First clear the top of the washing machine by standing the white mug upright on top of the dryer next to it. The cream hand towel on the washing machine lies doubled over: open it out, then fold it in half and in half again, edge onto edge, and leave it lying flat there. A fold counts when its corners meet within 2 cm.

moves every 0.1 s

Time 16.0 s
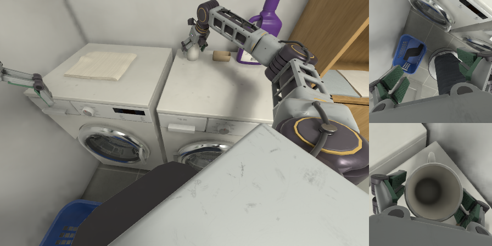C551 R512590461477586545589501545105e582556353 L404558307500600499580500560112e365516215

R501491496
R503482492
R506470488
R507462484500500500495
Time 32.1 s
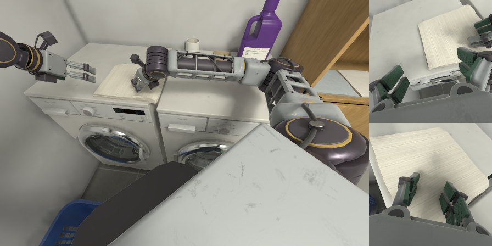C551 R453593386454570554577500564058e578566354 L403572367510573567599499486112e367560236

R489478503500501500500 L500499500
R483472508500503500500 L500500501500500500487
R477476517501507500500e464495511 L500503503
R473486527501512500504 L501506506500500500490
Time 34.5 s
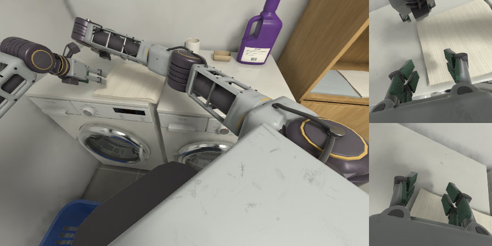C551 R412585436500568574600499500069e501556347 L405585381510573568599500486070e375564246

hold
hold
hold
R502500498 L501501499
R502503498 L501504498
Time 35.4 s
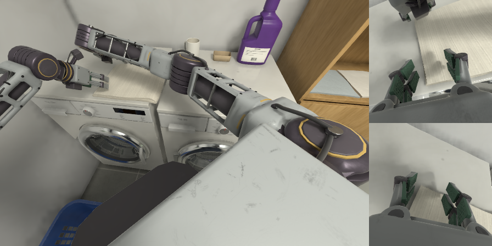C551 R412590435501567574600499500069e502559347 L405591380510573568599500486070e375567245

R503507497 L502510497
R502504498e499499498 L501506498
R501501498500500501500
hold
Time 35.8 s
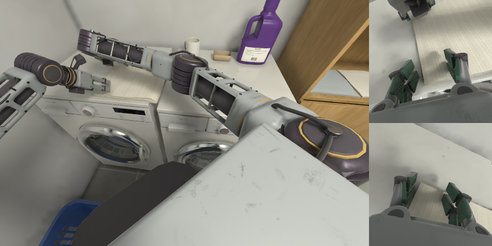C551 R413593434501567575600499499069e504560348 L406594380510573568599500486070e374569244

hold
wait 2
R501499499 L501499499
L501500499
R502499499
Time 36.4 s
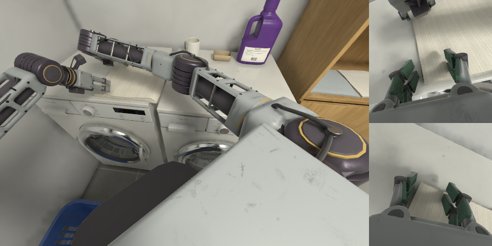C551 R413593434501567574600500499069e503560348 L406594380510573568599500486070e374569244

R502500498 L500500499
L500500499
L501500498
R501499499 L501500498
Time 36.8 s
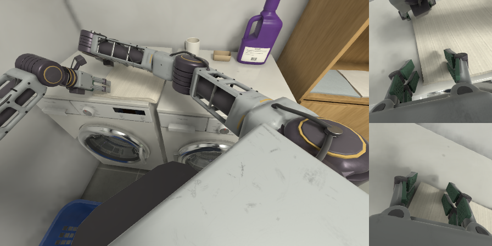C551 R413593434501567574600500499069e504560348 L406595379510573568599500486070e374569244

R501500499 L500501499
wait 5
R501499499
hold
L501500499
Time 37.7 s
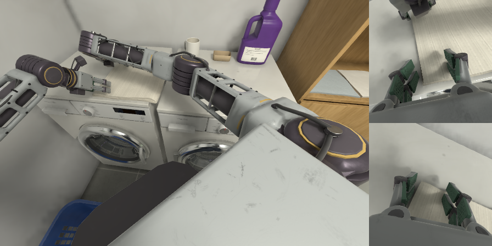C551 R413594434501567574600500499069e504560348 L405595380510573568599499486070e374569244

R501499499 L501500499500500500500
hold
hold
R501499499
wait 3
R501499499
hold
hold
R501500499
L500500499
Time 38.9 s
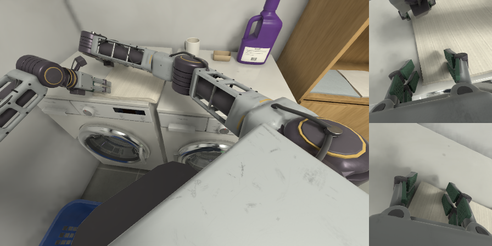C551 R413594435501567574600499499069e503560348 L406595380510573568599499486070e374570244

R501499499
hold
hold
R501499498500500500491 L501499499500500500490
R503498498 L503499498
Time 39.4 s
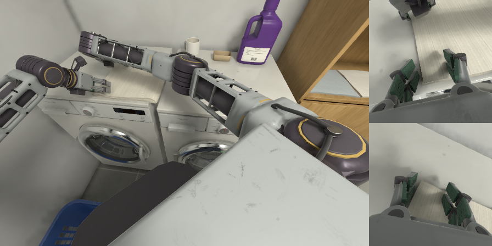C551 R413594434501567574600499499063e503560348 L406595379510573568599499486062e374570244

R505498498500500500482 L504498498500500501482
R505498498 L503499498
R504499498500500500490 L504499498500500500490
R504499499500500500490 L504500498500500500490
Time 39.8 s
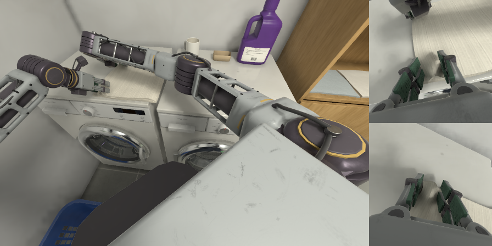C551 R414594434501567574600499499040e505561349 L407595379510573568599498486040e374570244

R505499499500500500490 L504500498500500500490
R505500499500500500490 L504500498500500500490
R504499499500500500490 L504500499499500500490
R504499499500500500490 L503500499499500500490
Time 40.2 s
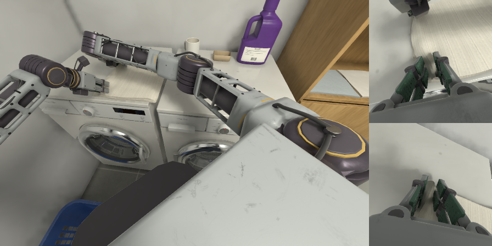C551 R416594434501567575600498500021e507561350 L409595379511573567599498486021e374570245

R505500499500500500490 L503500499500500500490
R505499500500500499490 L504500499500500499490
R504499499500500498493 L504500499500500498493
R503500500500500496495 L503500499500500496495
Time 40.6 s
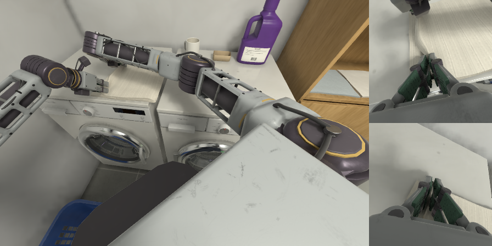C551 R418594434503567575600496500006e509562351 L410595378513573567599495487005e375570245

R502499500500500495500 L502499499499500495500
hold
hold
R502499499500500499490
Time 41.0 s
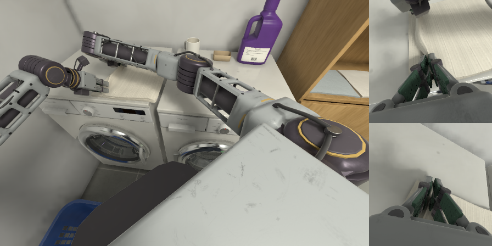C551 R418594434505567574600492500005e507561350 L411595378515573567599492487005e375571245

hold
hold
R503494499 L503495499
R504489499 L505489499
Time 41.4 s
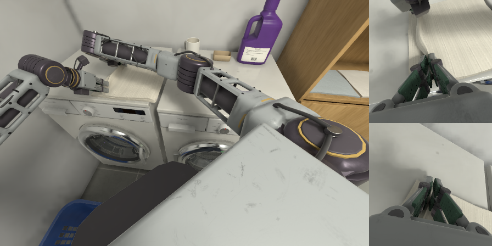C551 R419593434506567574600492500005e508561350 L411594378515573566599492487005e375571245

R506482500 L507481499
R508477499 L507476498
R507479499 L506479498
R504485499 L505486499
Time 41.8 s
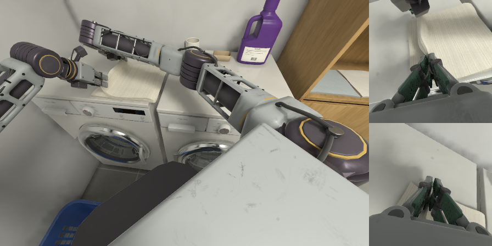C551 R421585434505567574600492500005e510558352 L414586378515573566599492487005e375568246

R502492499 L502492499
hold
hold
hold
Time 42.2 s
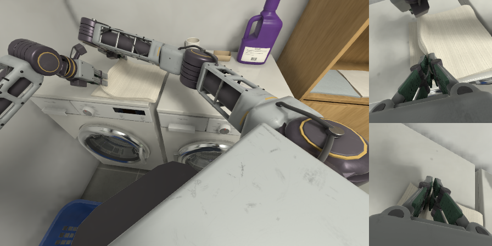C551 R421584434506567574600492500005e511558352 L414585378515573566599492487005e375567246

R503491498 L503491499
R507482498 L506482498
R512470498499501500500e505487503 L512470497501501500500e502486506
R518462497498501500500e509485504 L519462496
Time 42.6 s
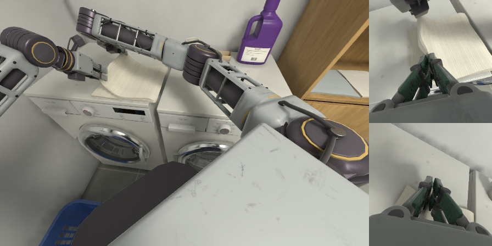C551 R425576433506567574600492499005e513555353 L418577377516573567599492486005e376564247

R526459496498501501500e516485508 L526458495501502500500
R533463495497502501500 L533460495502502500500
R539468495496502500500 L539466494502502500500
R543471495496502500500 L543470493502503500500
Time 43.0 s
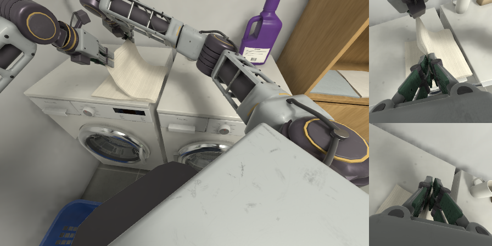C551 R440560431506570571600494498005e525551358 L432561375517571568598493483005e378557252

R546478494496503501500 L546476493502504501500
R548482494495503501500 L548481492503504501500
R550487493495503501500 L549485492503503500500
R551491493495503501500e539499503 L550489491502504500500
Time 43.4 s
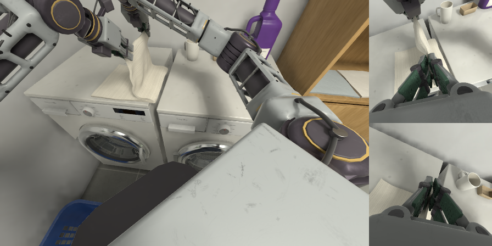C551 R461554429506574567600496495005e542551360 L453554372520569570597494478005e383553258

R552495493495503500500 L551493491502504500500e516494515
R552497493495503501500 L552496491503504500500
R552501493495503501500 L551498491503504500500
R551505493494503501500 L550505491503504500500
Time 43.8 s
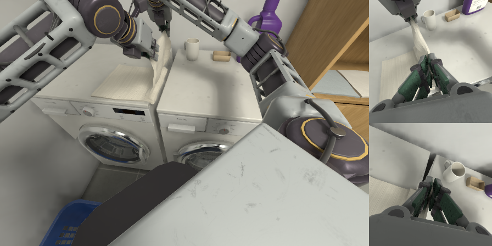C551 R483554426507579561600497492005e561551359 L476553369523566571596496472005e391551265

R551509493494503501500 L550507492503504500500
R550512493495502501500 L549510492503504500500
R549515493495502501500 L548514491503504500500
R548519493495503501500 L547518491503503501500e521503512
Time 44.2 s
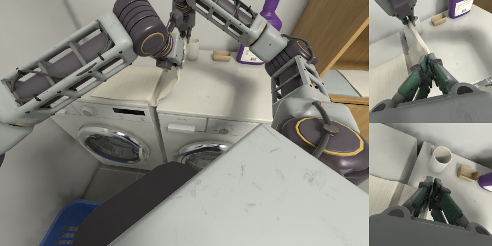C551 R505560423507583556599498490005e581554354 L497559366527564572594498467005e400553271

R546524494496503501500 L544522492502503501500
R543527494496503501500 L541525492502503500500
R539531494496502501500 L537530492502503500500
R534533495497502501500 L532532493502503500500
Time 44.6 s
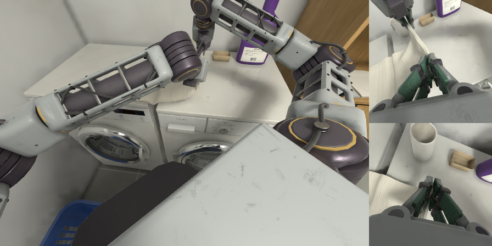C551 R522573421508585551599499487005e598553344 L514572363529562573593499464005e409556276

R526532496498501501500 L524532495
R518530497 L517530495
R513528497499501500500 L512528496500501500500e509511502
R509525498 L508525497e506508501
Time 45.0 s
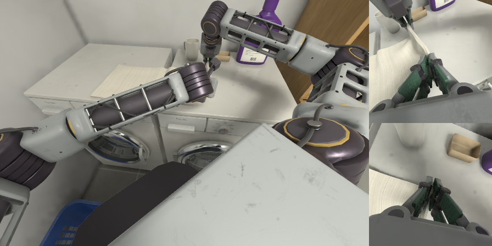C551 R530586420508586550599499486005e607551336 L522585362530561573593500463005e414562277

R506518499 L504518498
R504510498 L502511498
R502504498 L501504497
hold
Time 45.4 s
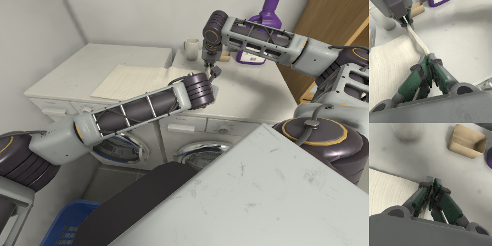C551 R531591420507586550599499486005e609550334 L523590362530561573593499463005e415565277

hold
hold
R501499499500500501510 L500499499500500501510
R501500499500500501515 L500500498500500501515
R502501499 L501501498
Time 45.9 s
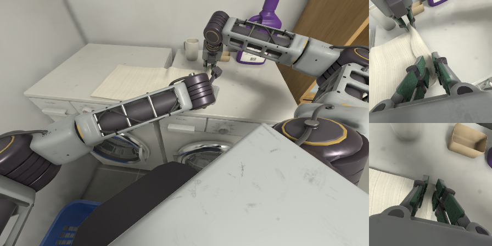C551 R532591420507587550599500486020e610550334 L524591362529562573593500463020e416565278

R502501498500501500508 L501501498500501500510
R503501498 L502501498
R504501498 L504502498
R510500497 L510501497501502500500
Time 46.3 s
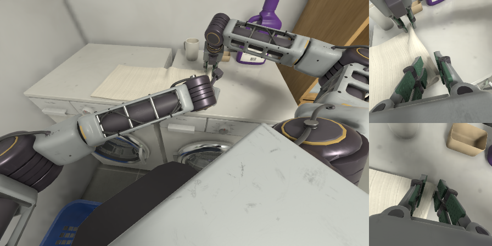C551 R533593420507587550599500486028e611550333 L526592361530562573592500462028e417565278

R517499496500500500503 L515500496502504500500
R523499496 L520500495503505499500
R526499496 L523499495503506498503
R526499495 L524499494502507498500
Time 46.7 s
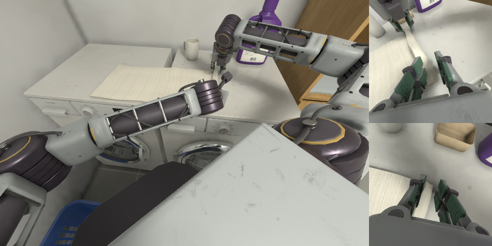C551 R543593418507587550599500486031e616545326 L534592360537559572589500454032e420567279

R525498495500500500519e512491483 L523499494502507499519
R520494495e510496486 L519495494502506499500
R513488495500500500531e506498491 L511489494502505499530
R500479493e501498498 L500481492
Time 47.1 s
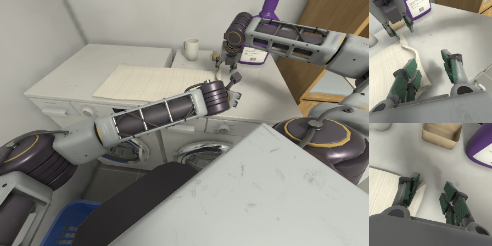C551 R551590416507587550599500486066e620542320 L541590358544556570585500447066e423567279

R489473492 L491475491e491489500
R486474493 L489476493e491487500
R489480495 L492482495e495492500
R496490497 L497491497
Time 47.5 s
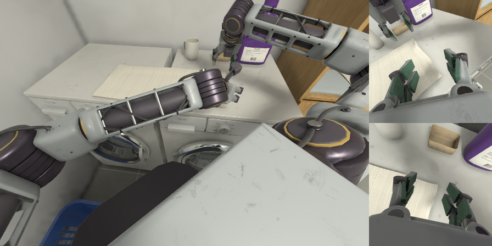C551 R546581414507587550599500486070e619542322 L538581355544556570585500447070e420562279

hold
R500498499 L500498499
hold
hold
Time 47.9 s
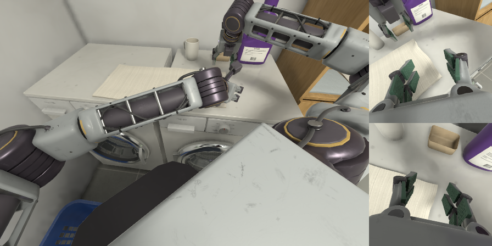C551 R546581414507587549599500486070e619542322 L538581355544556570585500447070e419562279

hold
R499497499
L499499498
hold
R499498498
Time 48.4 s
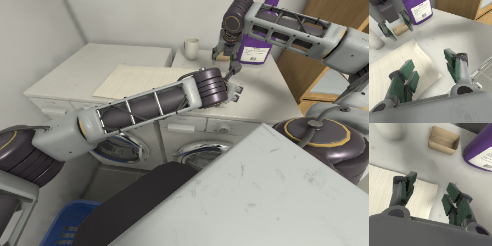C551 R546580414507587549599500486070e619542322 L537581355544556570585500447070e419562279

L500498499
hold
R500500499 L499500499500499500500
R500503500 L499503500500498501500
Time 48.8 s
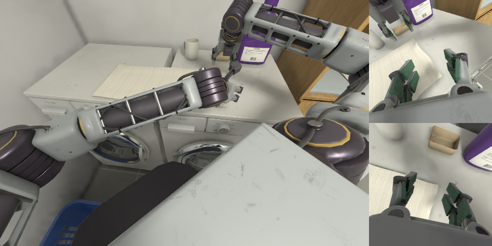C551 R545581414507587549599500486070e619542322 L537581355543556570585500447070e419562279

R501507501500501501500 L499507501499495502500
R502513502500502502500 L498511503498492502500
R502517503501502502500 L498515504498491502500
R501518503501502501500 L497516504498490503500
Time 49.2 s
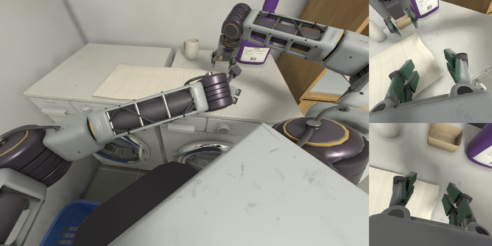C551 R546587416506587550599502483070e619542322 L536587357534559573590502456070e423563280

R501518502501502501500 L497516504497490503500
R501517502501502502500 L497516504497490503500
R502514502500502501500 L498513504498491502500
R501509501500501501500 L498508502499494502500
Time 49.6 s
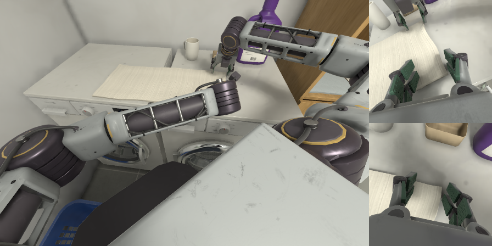C551 R547595417507587550598504480070e619542322 L535594360521563575595504470070e429564281

R500504500 L499504500499497501500
Le503497501
hold
hold
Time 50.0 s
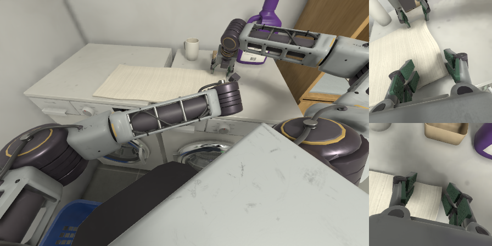C551 R547596418506586550598504480070e619542323 L535595360518564575596505472070e431564282

hold
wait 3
L501499499
hold
hold
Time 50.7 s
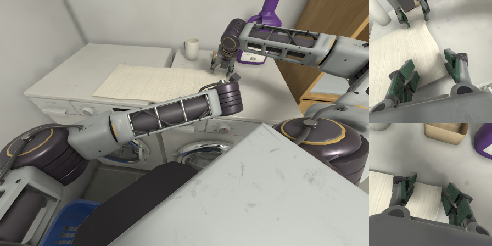C551 R547596418506586550598504480070e619542323 L535595360518564574596505472070e431564282

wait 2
L499499499
R499500499 L499500499
L500501499
L500501499
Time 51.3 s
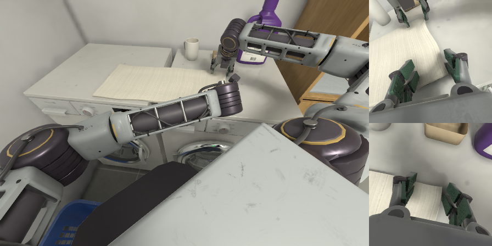C551 R547596418506587550598504480071e618543323 L535596360519564574596505472070e431564281

L500501499
hold
hold
R500500499
L500500499
hold
hold
L500501499
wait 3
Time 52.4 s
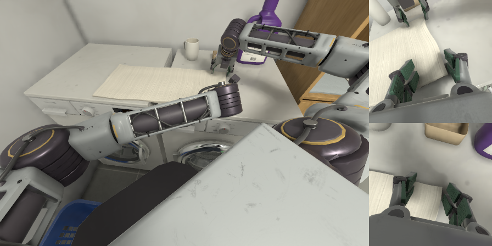C551 R547596418506586550598504480070e619542323 L535597360519564575596505472070e431564282

R499499499500501501489 L499500499500500501490
L498500498
R497498499501500501480 L497500498500500501490
R496499499501499502500 L496500499500500501490
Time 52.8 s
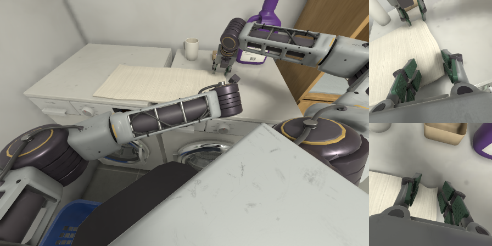C551 R546595418506586550598505480050e618543323 L535596360518564575596505472057e430564282

R496500499500499502490 L496501499501500502490
R496500499500500502490 L496501500501500502490
R496500499501500503490 L497501500500499502490
R497500499501500503490 L496501500500499503490
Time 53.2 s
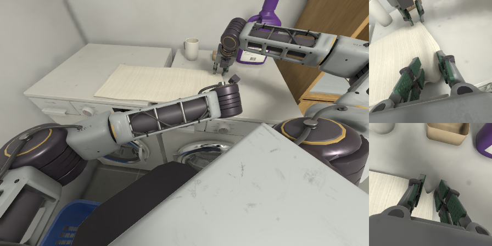C551 R546595418504586550598508480031e619542323 L534596360516564575596508472037e430564282

R498500500501500504490 L497501500501500504490
R498500500501500505490 L497501500501500504490
R498500500501500507490 L497501500501500504490
R499500499502500509490 L498501500501500503490
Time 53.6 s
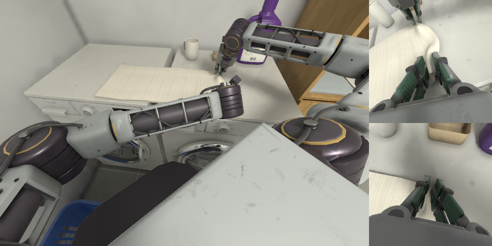C551 R545595418497586552597516480012e620541321 L533596360514563576595513472018e431562282

R499500499502500508495 L499501500500499502490
hold
L500501499500500500497
hold
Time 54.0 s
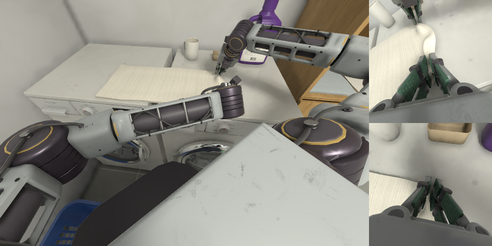C551 R545595418492585553596521480010e621540318 L533596360513563577595514473008e431562282

hold
Le504515498
R499498499500500501495 L500499499
R497495499500500501495 L498495499
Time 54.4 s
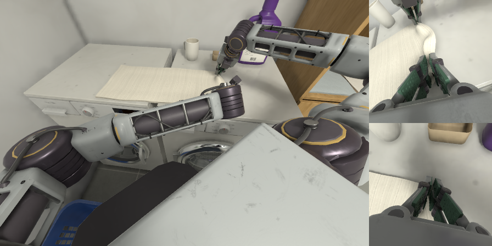C551 R545595418492585552596522480004e621540318 L533596360513563576595514473008e432565281

R496489500501500500500 L496490499
R493481500 L493483499
R492479499 L492480499
R493483499 L493483499
